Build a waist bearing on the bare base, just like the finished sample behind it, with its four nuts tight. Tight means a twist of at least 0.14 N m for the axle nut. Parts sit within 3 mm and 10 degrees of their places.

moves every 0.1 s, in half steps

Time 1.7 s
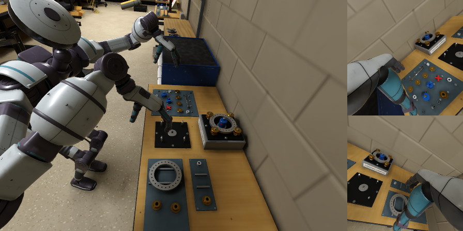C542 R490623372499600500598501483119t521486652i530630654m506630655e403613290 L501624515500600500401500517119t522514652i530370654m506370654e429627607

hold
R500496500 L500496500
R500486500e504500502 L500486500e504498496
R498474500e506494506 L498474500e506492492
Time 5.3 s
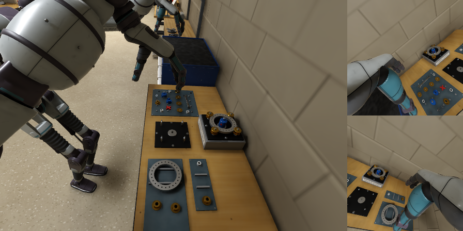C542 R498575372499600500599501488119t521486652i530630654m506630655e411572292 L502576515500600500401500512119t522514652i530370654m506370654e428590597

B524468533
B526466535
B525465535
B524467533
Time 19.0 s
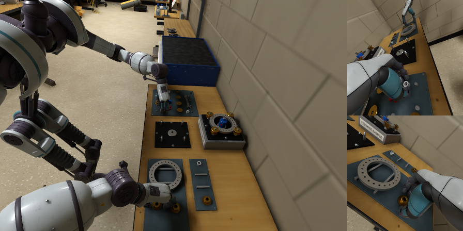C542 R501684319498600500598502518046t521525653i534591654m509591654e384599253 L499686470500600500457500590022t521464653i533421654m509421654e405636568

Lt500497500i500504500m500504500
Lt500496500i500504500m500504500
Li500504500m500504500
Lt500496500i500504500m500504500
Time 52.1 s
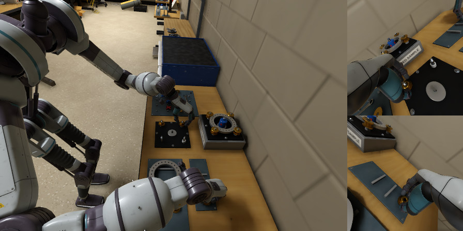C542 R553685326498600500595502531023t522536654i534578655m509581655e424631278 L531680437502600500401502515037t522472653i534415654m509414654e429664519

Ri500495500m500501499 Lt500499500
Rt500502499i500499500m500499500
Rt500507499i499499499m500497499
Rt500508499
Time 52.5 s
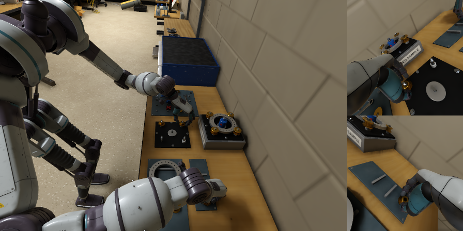C542 R553685326498600500595502531020t522538653i534576655m509580654e424631278 L531680437502600500401502515038t522472653i533413655m509412655e429664519

R500494500t500507499i499498499m500497499 L500494500
R500480500i499496499 L500480500
R495462520t501506499i499495499m500497499 L497462512500496500500
R485448553t501507498m500496499 L492446534500488500500
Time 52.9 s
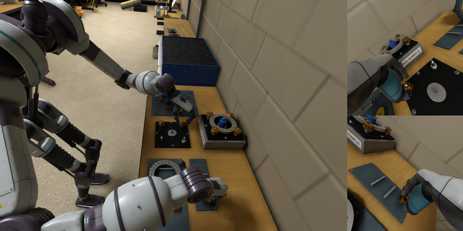C542 R553681327498600500595502531018t521540653i533576654m509579654e424630277 L531676437502600500401502515038t522471653i533413655m509412655e430663520

R475448591t501508498e514498507 L486448567500474500500
R469454616500498500500t501509498 L478464601498462500500
R466466630t501510497i500495498m500495498 L473484625498452502500e457500548
R464474634500496502500i500494498 L472494633500448502500
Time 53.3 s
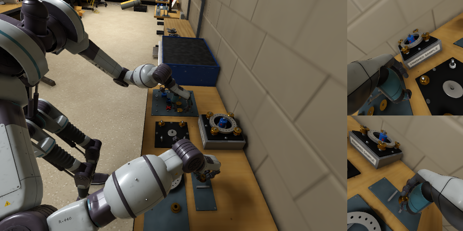C542 R547672349498600500595502531017t521540653i533576655m509579654e427631281 L527668456503600499401502490038t522471653i533413655m509412655e424663527

R466474634t501511497m500494498 L474496633502448502500
R466478634500498500500 L472500631502448502500
R464484636500498500500 L472502631502448502500e458498538
R464486636 L472504631502448504500e460494538
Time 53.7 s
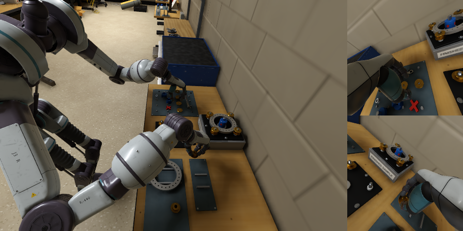C542 R540668376498600500594502533017t522540653i534576654m509579654e435639291 L521668482502600499411502455038t522471653i533413655m509412655e414663535

R466488630500496500500 L472504631502448504500e462494534
R469496622 L474508631502448502500e460496530
R474508599500498502500 L472514629502450502500e460498526
R484516565 L474514629502450502500e465498524
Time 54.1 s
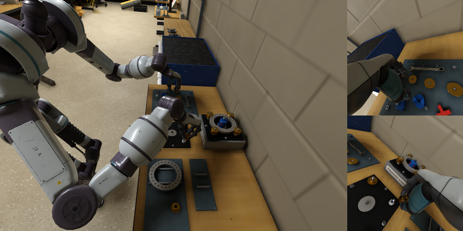C542 R533667401498600499594502535017t522540653i534576654m509579654e443645305 L515669509501600499432500426038t522471653i533413655m509412655e405662541

R492524532 L475518615502456502500e471498518
R495526510 L481528589502464502500e475500513
R498516500 L489528557504476502500
R500506498 L494528528
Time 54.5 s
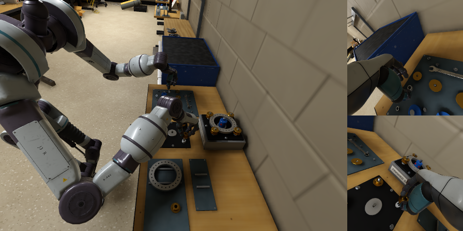C542 R532671405498600499594502535017t522540653i534576654m509579654e443648308 L511674528500600499454500411038t522471653i533413655m509412655e400663544

L498520508
L500512500
R500500500 L500504500500500500500
L500500500
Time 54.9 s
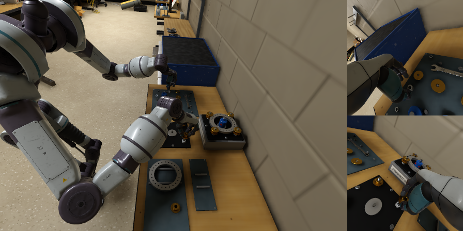C542 R532672405498600499594502535017t522540653i534576654m509579654e443648308 L511676529500600500454500411038t522471653i533413655m509412655e399663544

hold
R498500500500498498500 L500504500
R494502500502498496500 L500514500
R492506498 L500526498
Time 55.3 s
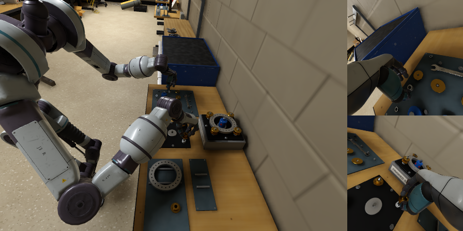C542 R532672405499600500593501535017t522540653i534576654m509579654e442648307 L511677529500600500454500411038t522471653i533413655m509412655e398663544

R496512500500500498500 L498532498
R500516500 L498532500
R500518502 L500526500
R500518500 L502518500
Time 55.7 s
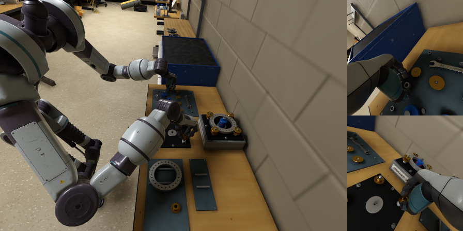C542 R531675405500600500594500535017t522540653i534576654m509579654e440649307 L511684529499600500454500411038t522471653i533413655m509412655e396665542

R500518500 L500512500
R500518500 L500506500
R500518500
R500518500
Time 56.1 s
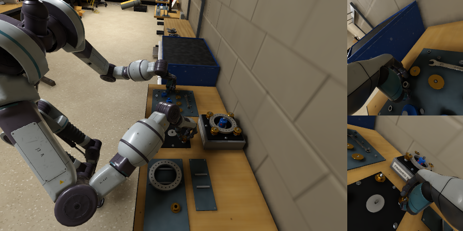C542 R531679405500600500593500535017t522540653i534576654m509579654e439650307 L511685529500600500454500411038t522471653i533413655m509412655e395665542

R500512500
R500506500
hold
hold
Rt501508498i499496499m499495498 Lt500499500i500502500m501502500
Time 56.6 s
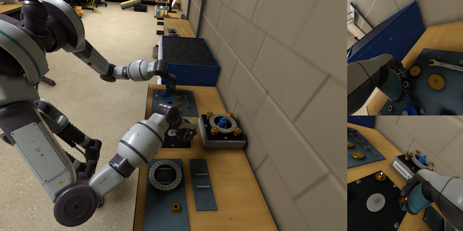C542 R531680405500600500593500535017t522540653i534576654m509579654e438651307 L511685529500600500454500411038t522471653i533413655m509412655e395665542

Rt500503500i500499500m500498500 Lt500496500i500505500m501505500
Rt500499500i500501500m500501500
Lt500496500i500505500m500505500
Rt500499500i500501500m500501500 Lt500497500i500505500m500505500
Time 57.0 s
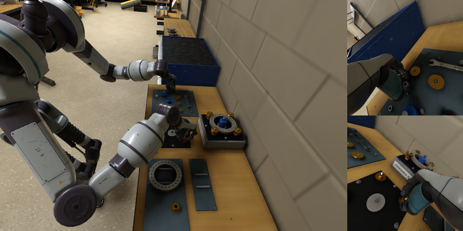C542 R531680405500600500593500535020t521539653i534577654m509580654e438651307 L511685529500600500454500411029t522467653i533418655m509418655e395665542

Ri500501500m500501500 Lt499497500i500505500m500505500
Rt500497500i500503500m500503500 Lt499497500i500505500m500506500
Rt500492500i500508500m500508500 Lt500497500i500505500m500506500
Rt500489500i500511500m500511500 Lt500496500i500505500m500506500
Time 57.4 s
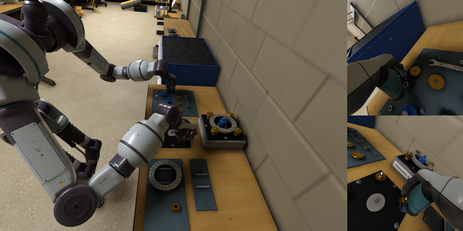C542 R531680405500600500593500535030t521534653i534582654m509585654e438651307 L511685529500600500454500411019t521464653i533425655m509425655e395665542

Rt500489500i499511500m500510500 Lt500496500i500505500m500506500
Rm500505500 Lt500496500i500505500m500506500
Rm500501500 Lt500501500i500505500m500501500
Rm500499500 Li500506500
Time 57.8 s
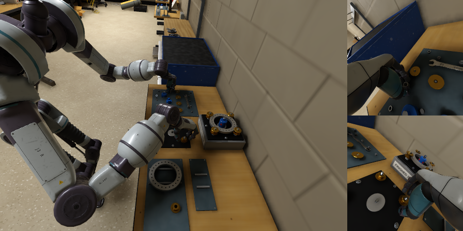C542 R531680405500600500593500535046t521525653i533591654m509592654e438651307 L511685529500600500454500411013t521463653i534430655m510429655e395665542

Lt500497499i500501499m499503498
L500502500t501491498i499502499m499505498
Lt501490498m499505498
R500498500 L500498500t501492499m500504499
